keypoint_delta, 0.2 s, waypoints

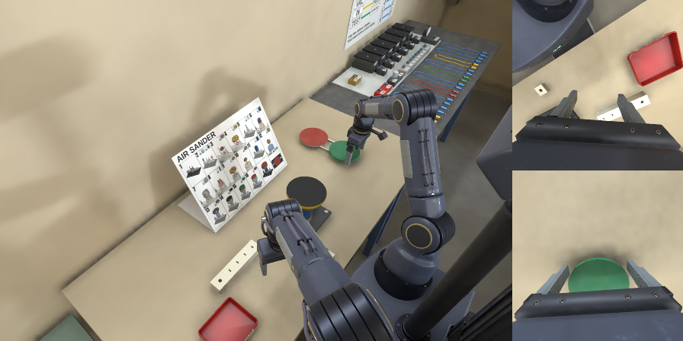R 393 937 1000, 0 100 0, -64 0 -77, 109. L 56 820 440, 0 100 0, -96 0 -28, 75. Base. Camera 969, -1 72 70, 100 1 0

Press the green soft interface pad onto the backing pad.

R496503504498499501501499499 L500500500 B500500500
